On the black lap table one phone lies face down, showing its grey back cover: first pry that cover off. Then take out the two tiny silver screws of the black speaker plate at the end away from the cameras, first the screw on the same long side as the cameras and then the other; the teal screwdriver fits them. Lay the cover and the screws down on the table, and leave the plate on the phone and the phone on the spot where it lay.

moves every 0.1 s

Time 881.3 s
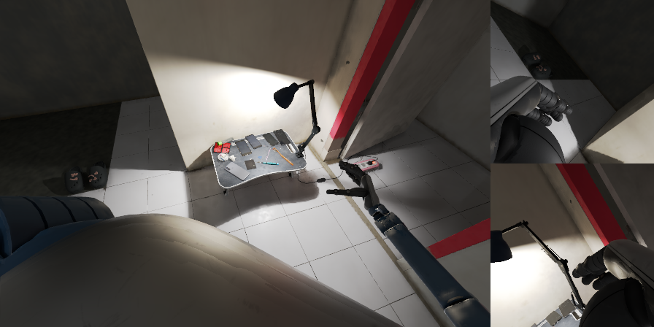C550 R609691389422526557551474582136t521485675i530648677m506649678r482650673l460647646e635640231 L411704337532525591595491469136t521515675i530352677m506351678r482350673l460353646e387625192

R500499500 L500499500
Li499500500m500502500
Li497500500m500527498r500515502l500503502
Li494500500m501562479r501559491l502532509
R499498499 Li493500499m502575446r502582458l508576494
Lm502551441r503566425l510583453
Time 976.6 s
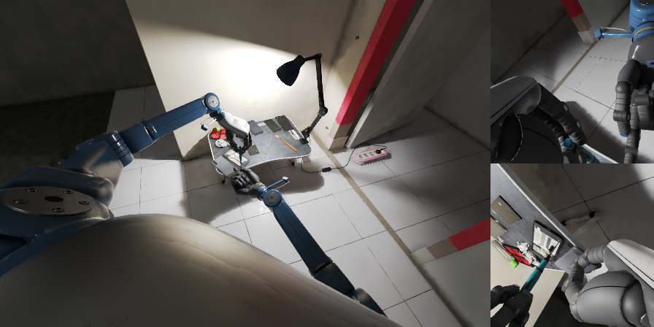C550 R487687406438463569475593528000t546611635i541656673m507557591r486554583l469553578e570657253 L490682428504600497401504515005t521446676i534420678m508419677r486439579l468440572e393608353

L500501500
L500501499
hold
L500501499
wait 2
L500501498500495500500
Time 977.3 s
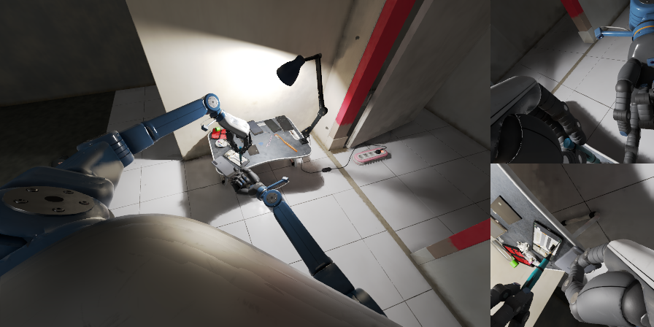C550 R487687406438463569475593528000t546611635i541656673m507557591r486554583l469553578e570657253 L491683428504600497401505514005t521446677i534420678m508419677r486439579l468440572e393609353

L500501498500488500500
L499501498500480501500
L500501497500475500500
L500501496501472500500
L501501496501472500500
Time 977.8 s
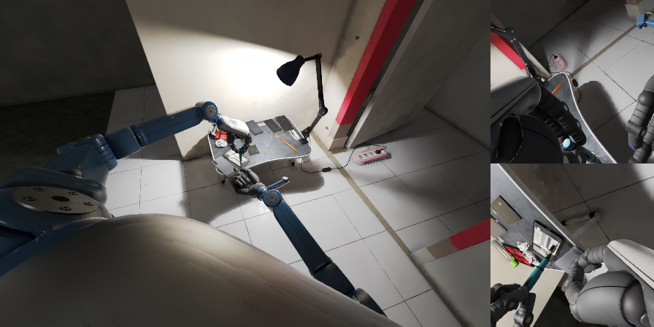C550 R487687406438462569475593528000t546611635i541656673m507557591r486554583l469553578e570657253 L490683428504600499404503472005t521446677i534420678m508419677r486439579l468440572e383607348

L502501496501472499500e486505486
L502501496501473499500e493519481
L501501497501473500500e499527479
L501501498500473500500
L501501498501477500500
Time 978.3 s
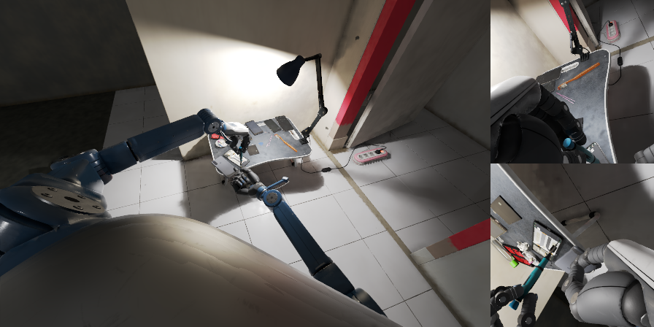C550 R488683406439463569475593528000t546611635i541656673m507557591r486554583l469553578e570653253 L492678428505600501429504429005t521446677i534420678m508419677r486439579l468440572e380610340

L501501499501484501500
L501501499501491501500
hold
Lm500508497
hold
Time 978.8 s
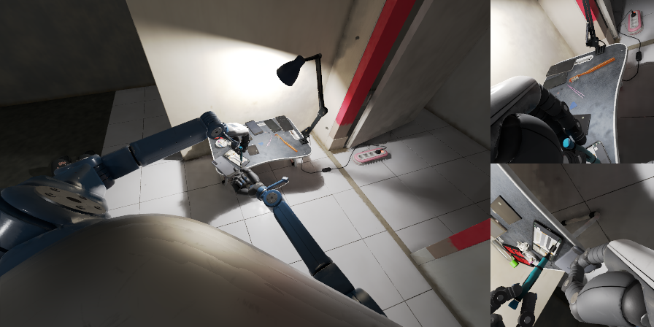C550 R488683406439463570475593528000t546611635i541656673m507557591r486554583l469553578e570653253 L492678428505600503438505422005t521446677i534420678m508419678r486439579l468440572e381613338

L500500499
L500498499
L500496498
L499495499
L499494500
L499496500
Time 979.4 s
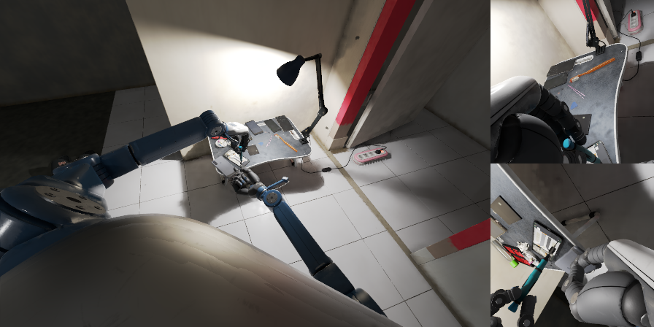C550 R487687406438463569475593528000t546611635i541656673m507557591r486554583l469553578e570657253 L491682427504600503438505422005t521446677i534420678m508419678r486439579l468440572e380617337

L499498500
hold
Lt503485495m500507496
L500499499
hold
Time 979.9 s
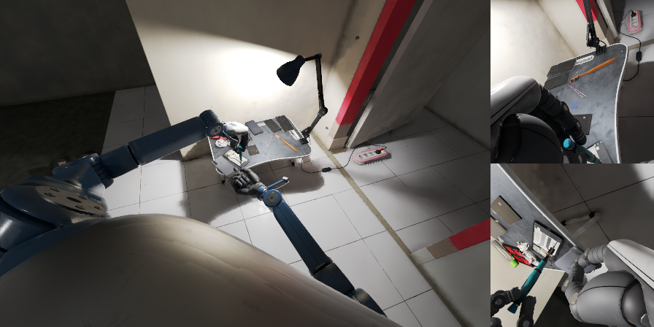C550 R487687406438463569475593528000t546611635i541656673m507557591r486554583l469553578e570657253 L491682427504600503438505422005t521446677i534420678m509419677r486439579l468440572e380617337

hold
hold
L500499499
L499499498
L499500498
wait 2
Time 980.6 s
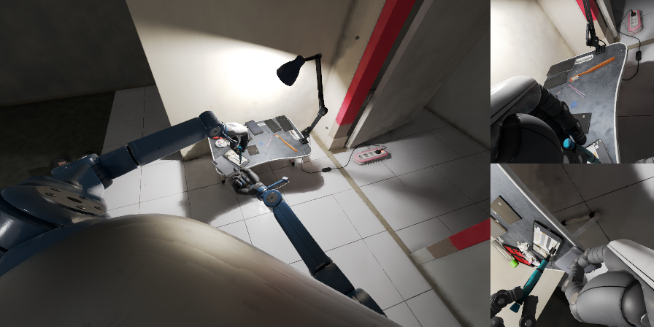C550 R487687406438463569475593528000t546611635i541656673m507557591r486554583l469553578e570657253 L490682427504600503438505422005t521446677i534420678m509419677r486439579l468440572e379617337

hold
L500499499
hold
L501500498
hold
L500500499
hold
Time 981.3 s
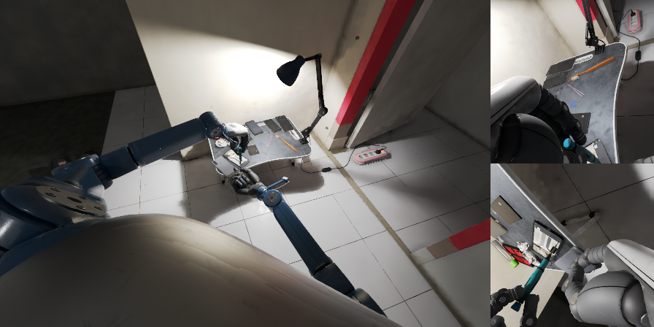C550 R487687406438463569475593528000t546611635i541656673m507557591r486554583l469553578e570657253 L490683427504600503438505422005t521446677i534420678m509419677r486439579l468440572e379617337

L500501500
hold
L500501499
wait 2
L500501499500494500500
L501501498500488500500
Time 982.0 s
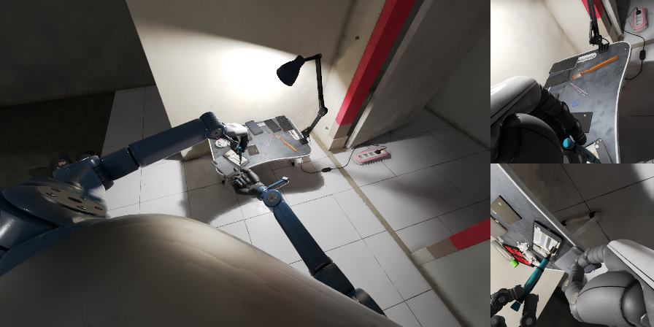C550 R488683406439463570475593528000t546611635i541656673m507557591r486554583l469553578e570653253 L491678427505600503442505418005t521446677i534420678m509419677r486439579l468440572e380614337

L502502497499481501500
L501502498499475501500
L501501498500472501500
L501501499501472501500
L502501499500472502500
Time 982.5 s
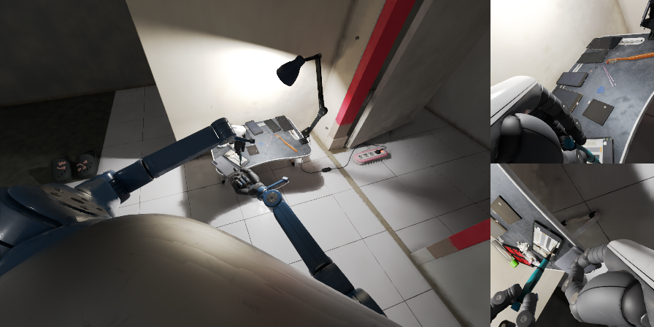C549 R488683406439463570475593528000t546611635i541656673m507557591r486554583l469553578e570653253 L492678427504600504485505401005t521446677i534420678m509419677r486439579l468440572e389626333

L503501499500472502500
L503502499500472502500e539521502
L502502499500473502500
L502501499499477502500
L501501499499483502500
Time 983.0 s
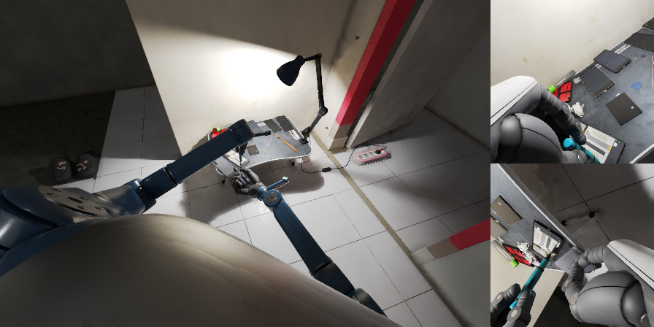C549 R488683406439463570475593528000t546611635i541656673m507557591r486554583l469553578e570653253 L493678427502600505532504405005t521446677i534420678m509419677r486439579l468440572e407636332

L500502499500491502500
hold
hold
L501501500499495501500
L501501500499488501500
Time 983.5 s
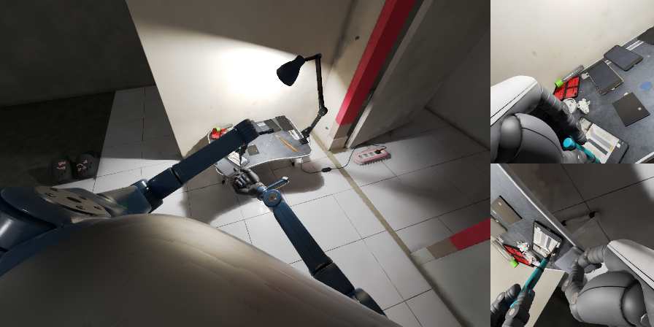C549 R488683406439463570475593528000t546611635i541656673m507557591r486554583l469553578e570653253 L493678427500600505541504409005t521446676i534420678m509419677r486439579l468440572e412638333

L501502500500481501500
L501501499500476501500
L502501500500474501500e540505506
L502501500500473501500
L501501500499473501500
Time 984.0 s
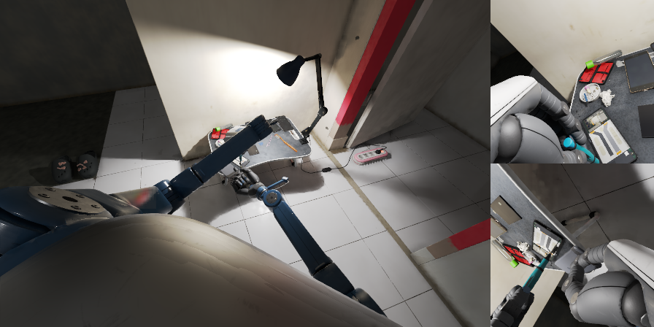C549 R488683406439462570475593528000t546611635i541656673m507557591r486554583l469553578e570653253 L493678427499600505573504432005t521446676i534420678m509419677r486439579l468440572e429641334

L501500501499474501500e550506499
L502499502500480502500e561514484
L501501500500485502500e561515477
L500501498500487502500e550508481
L499501499501488502500e541502488
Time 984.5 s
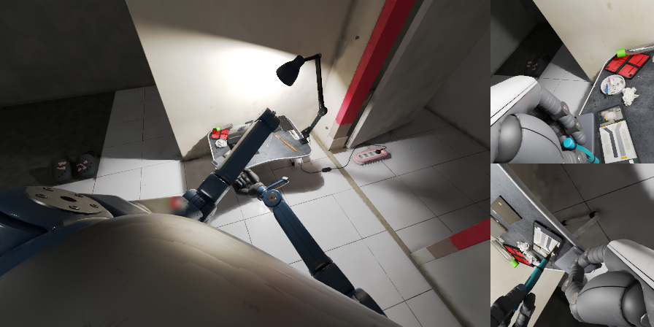C550 R488683406439462569475593528000t546611635i541656673m507557591r486554583l469553578e570653253 L493678428498600503593503463005t521446676i534420678m509419677r486439579l468440572e456646327

L500501500501486502500e547499489
L500500500501480502500e560492491
L501500499500477502500e561486495
L501501499500481502500e548484499
L501501499500487502500e530487501
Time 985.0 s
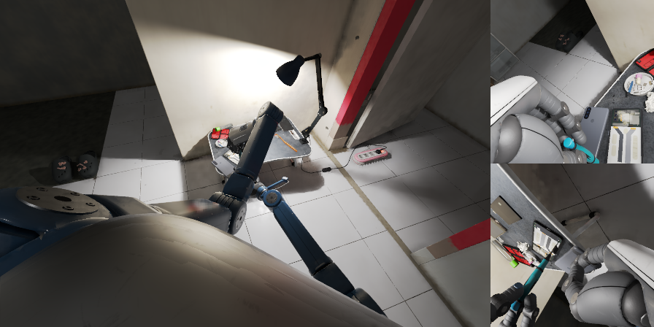C550 R488683406439462570475593528000t546611635i541656673m507557591r486554583l469553578e570653253 L493678428497600501600503495005t521445676i534420678m509419677r486439579l468440572e482642323

hold
L500501499
hold
hold
L499498499
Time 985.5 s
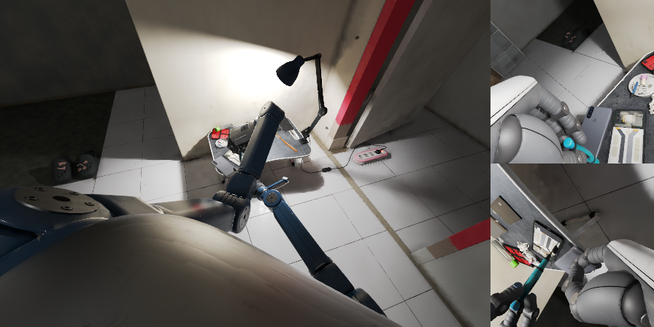C549 R492684408437463568475593528000t546611635i541656673m507557591r486554583l469553578e578654258 L497679430495600501600505501005t521445676i534420678m509419677r486439579l468440572e492642325

L499496499e505498500
L499493499e507498499
L500492499501502501500
L500494499501511501500e484509497
L500497499500522500500e460518495
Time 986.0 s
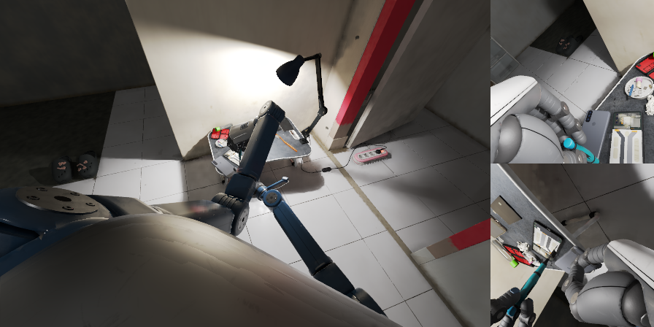C550 R487683406439462569475593528000t546611635i541656673m507557591r486554583l469553578e570653253 L493676428495600502599505487005t522446676i534420678m509419677r486439579l468440572e484642321

L498499498500533500500e445524490
L498499497500540500500
L498499496500545499500e442523478
L497498497500551499500t501486496m500507498e433520478
L496499497501554499500
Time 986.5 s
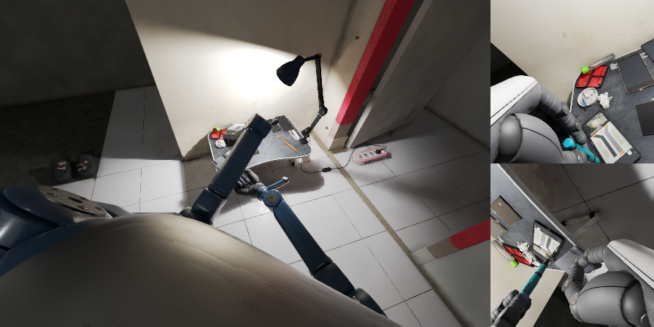C549 R492684408437463568475593527000t546611635i541656673m507557591r486554583l469553578e578654258 L495677429496600504561505421005t521446677i534420678m509419678r486439579l468440572e461655315

L496498497501554498500e423506487
L497498498501552497500e423496495
L497497499501549497500
L497497499500546497500
L497497500500543497500
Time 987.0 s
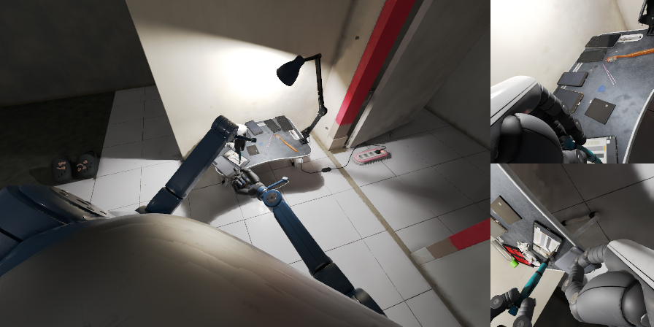C549 R492684408437463568475593527000t546611635i541656673m507557591r486554583l469553578e579654258 L495678429499600503473503404005t521446677i534420678m509419678r486439579l468440572e424652314

L498497501500541496500
L498498501500541496500
L498497502500540497500
L497496503499539497500e483473528
L498497503499539497500e496477529
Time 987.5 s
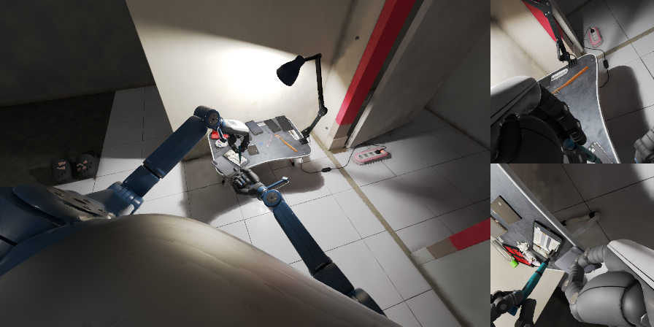C550 R486689405437463568475593528000t546611635i541656673m507557591r486554583l469553578e571659254 L488682427502600501414503449005t521446677i534420678m509419678r486439579l468440572e397641325

R501499499 L500497503499539497500e501474534
L500497502499539498500e506470539
L499497503499540499500
L500497503499542499500
L502497503499544499500
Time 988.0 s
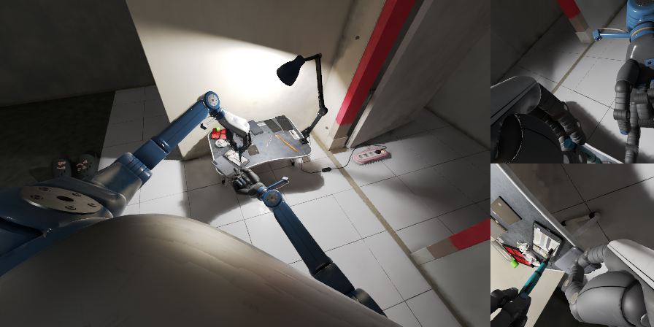C550 R487687406438463569475593528000t546611635i541656673m507557591r486554583l469553578e570657253 L490681428504600498403504525005t521446677i534420678m509419678r486439579l468440572e404626345

L503497502499546500500
L503497502499547501500
L503497501499542502500
L502497500499534502500
L501499500499521502500
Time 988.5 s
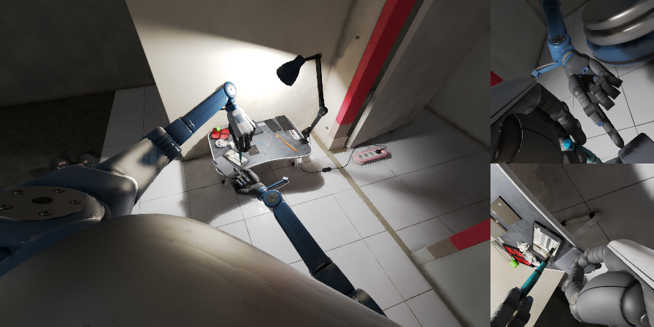C550 R487687406439462569475593528000t546611635i541656673m507557591r486554583l469553578e570657253 L491681429502600495445505584005t521446677i534420678m509419678r486439579l468440572e428614362

L501500500
R500498500 L500501499
hold
hold
R500498499
hold
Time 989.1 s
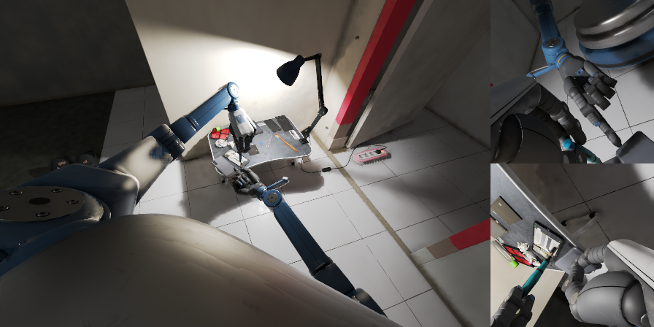C550 R487687406438463569475593528000t546611635i541656673m507557591r486554583l469553578e570657253 L491682429500600495448505585005t521446677i534420678m509419678r486439579l468440572e431612363

L501498500t501485495i499507498m499508496
L503498501
L503498501
L502498501
hold
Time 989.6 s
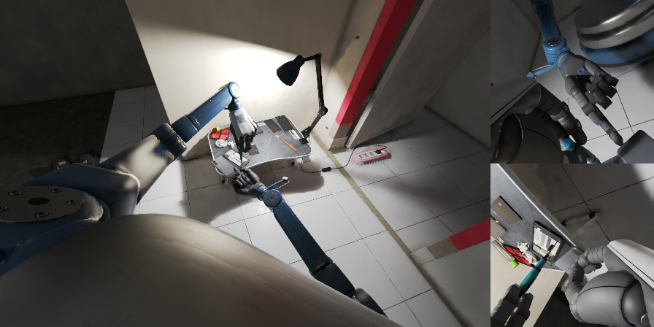C550 R487687406438463569475593528000t546611635i541656673m507557591r486554583l469553578e570657253 L492682429500600495448505585005t522446677i534420678m508419678r486439579l468440572e433612364

hold
hold
L499498498
L498498497
L498498497
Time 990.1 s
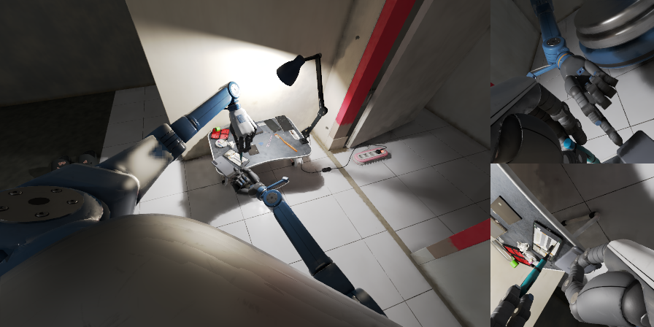C550 R487687406438463569475593528000t546611635i541656673m507557591r486554583l469553578e570657253 L491682429500600495448504585005t522446677i534420678m508419678r486439579l468440572e432612364

L499499498
hold
hold
L500499499
L500500499
hold
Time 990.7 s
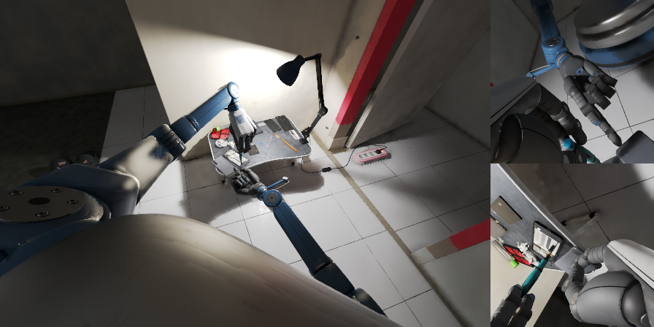C550 R487687406438463569475593528000t546611635i541656673m507557591r486554583l469553578e570657253 L491682429500600495448505585005t522446677i534420678m508419677r486439579l468440572e432612364

L500500499
hold
hold
L500500498500495500500
L500500498500488500500
L498500498500481500500
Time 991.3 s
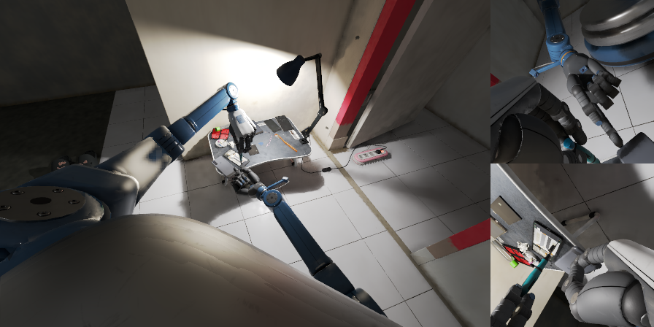C550 R487687406438463569475593528000t546611635i541656673m507557591r486554583l469553578e570657253 L491682429500600495441505580004t521445677i534420678m508419677r486439579l468440572e429614362

L498500498500476500500
L498500498500473499500
L498500498501472499500
L497500498501473499500
L498500498501473499500e470514478
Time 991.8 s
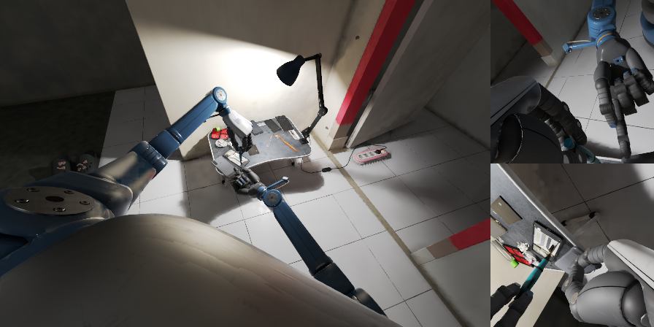C550 R487687406438463569475593528000t546611635i541656673m507557591r486554583l469553578e570657253 L491683428502600496410503544004t521445677i534420678m508419677r486439579l468440572e414622353

L499500498500473499500
L499500497500473498500
L499500497501472498500
L499500497501472499500
L499500497501473499500
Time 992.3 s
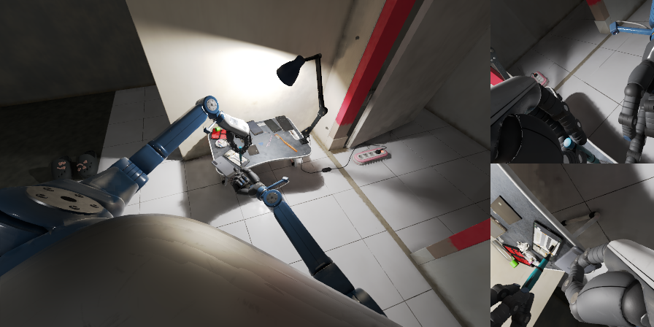C550 R486688405437463568475593528000t546611635i541656673m507557591r486554583l469553578e571659254 L489684427504600497400504493004t521445677i534420678m508419677r486439579l468440572e399630339

L500500497501473499500
L500500497501473500500
L500500497501473500500
L500500497501473500500
L500500497501473500500
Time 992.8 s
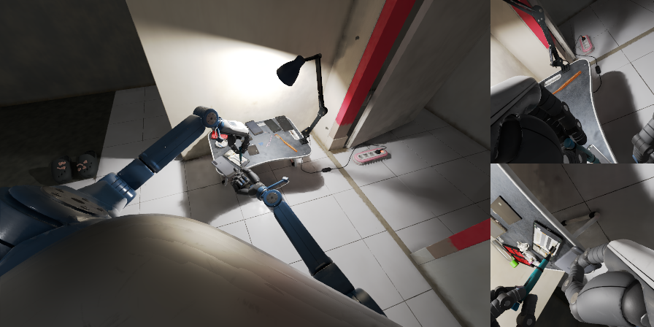C549 R492684408436463568475593528000t546611635i541656673m507557591r486554583l469553578e579654258 L495680430505600500417504445004t521445677i534420678m508419677r486439579l468440572e399631330

L501500497501473500500
L501500498501473501500
L502500497501473501500
L501500498501473501500i498508497m500507497
L501500498500473501500
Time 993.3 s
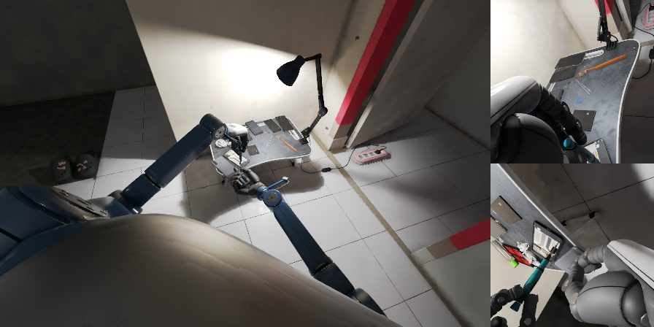C549 R492684408437463568475593528000t546611635i541656673m507557591r486554583l469553578e579654258 L495680429505600503454505411004t521445677i534420678m508419677r486439579l468440572e405641321

L501500499500473501500
L502500499500473502500
L502500498500473502500
L502500498500473502500
L502500499500473502500
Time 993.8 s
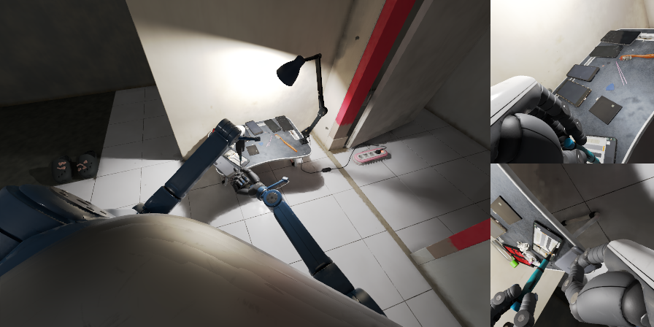C549 R492684408437462568475593528000t546611635i541656673m507557591r486554583l469553578e579654258 L495680429503600504503504400004t521446677i534420678m509419677r486439579l468440572e423651315

L503500500500473502500
L503500500500473502500
L502500499500473502500
L502500499500473502500
L502501500499473502500
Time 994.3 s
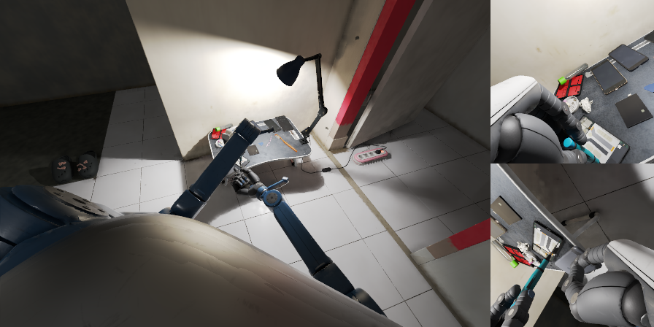C549 R492684408437462568475593528000t546611635i541656673m507557591r486554583l469553578e578654258 L496680429501600505550504414004t521445677i534420678m509419677r486439579l468440572e444655315

L502500500499473502500
L502500500499473502500
L502501500500473502500e538492513
L502501501500473502500
L502500501499472502500
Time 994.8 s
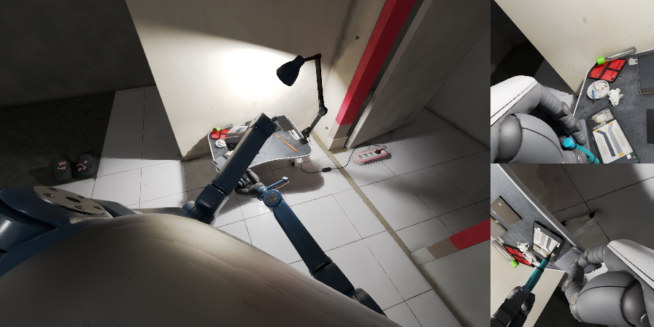C549 R488683406439463570475593528000t546611635i541656673m507557591r486554583l469553578e570653253 L493678427498600505584504446004t521445677i534420678m509419677r486439579l468440572e458651319

L502500500499472501500
L501500501500474501500e539484512
L500500500500479501500e540486506
L501501500499484501500e536488502
L501501499499491501500
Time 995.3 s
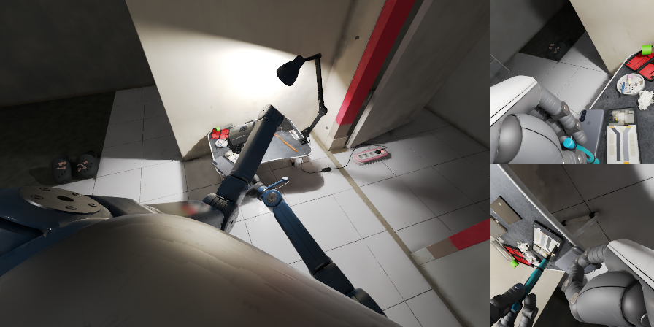C549 R492684408437462568475593528000t546611635i541656673m507557591r486554583l469553578e578654258 L497679430496600503599504488004t521445677i534420678m509419677r486439579l468440572e484646324

hold
hold
hold
L500498499e504499499
L500496499e506498498
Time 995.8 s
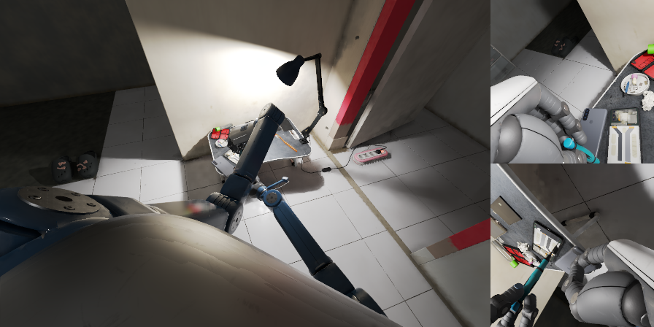C550 R488683406439463570475593528000t546611635i541656673m507557591r486554583l469553578e570653253 L494678427496600502599505488004t521446677i534420678m509419678r486439579l468440572e480643322

L500493499e506498499
L499491499501502501500e502499499
L499494499501511501500e487507496
L499498499500523501500e466516493
L498499498500537500500
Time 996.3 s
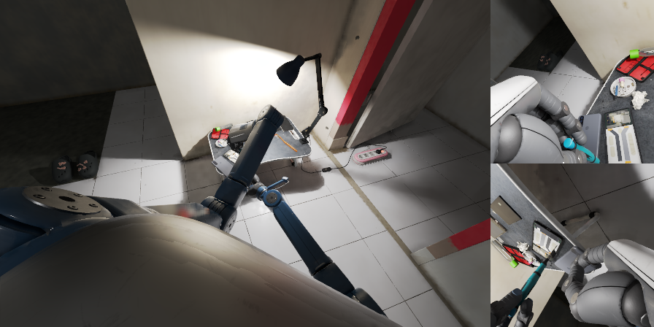C550 R488683406439463570475593528000t546611635i541656673m507557591r486554583l469553578e570653253 L493676427495600503593506465004t521446677i534420678m509419678r486439579l468440572e474646320

L497498498500548499500e437525478
L497498497501554499500
L497499497501555499500
L498499497501553498500e424505487
L497497498501552498500
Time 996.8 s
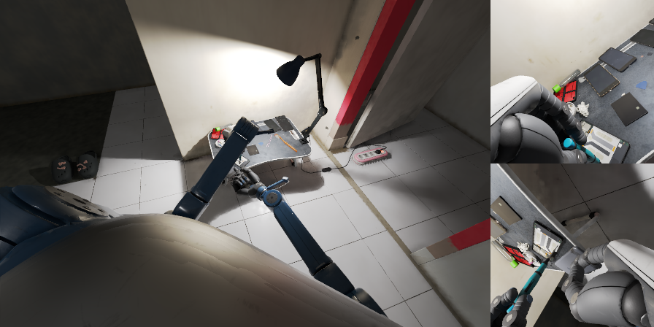C550 R488683406439463570475593528000t546611635i541656673m507557591r486554583l469553578e570653253 L492676427498600504522505403004t521446677i534420678m509419678r486439579l468440572e438655312

L497497498501549497500
L497497499500547497500
L497497500500545497500
L497497501500543497500t502485495
L498497501500541496500
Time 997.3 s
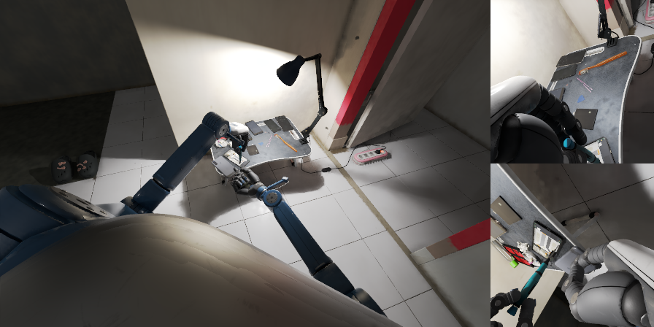C549 R492684408437463568475593527000t546611635i541656673m507557591r486554583l469553578e579654258 L495678429500600503444502417004t522446677i534420678m509419678r486439579l468440572e412646319

L498497502499540496500
L498497503499540497500e483472529
L498497503499540497500
L500497502499540497500e504475534
L499496503499539498500e509471538
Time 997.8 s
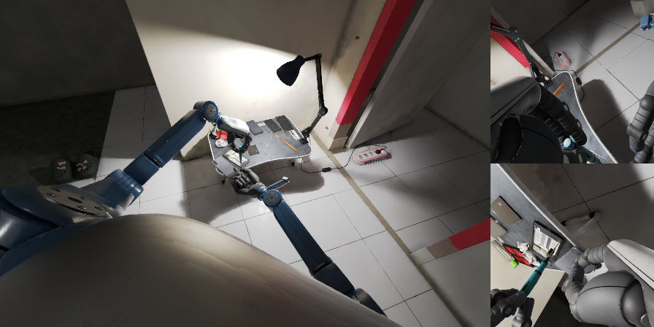C550 R487687406438463569475593528000t546611635i541656673m507557591r486554583l469553578e570657253 L491681427503600500402503481004t522446677i534420678m509419678r486439579l468440572e397633334

L499496503499540499500e521474539
L500496503499542499500
L502497503499545499500
L502497503499547500500
L503496502499547501500
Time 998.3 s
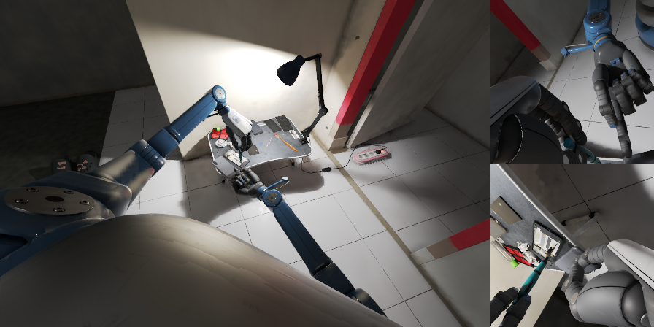C550 R487687406439462569475593528000t546611635i541656673m507557591r486554583l469553578e570657253 L491681428503600497420505559004t522446677i534420678m509419677r486439579l468440572e414621354

L503497501499541502500
L502497501499531502500
L501499500499518502500
L501501500
L500501499
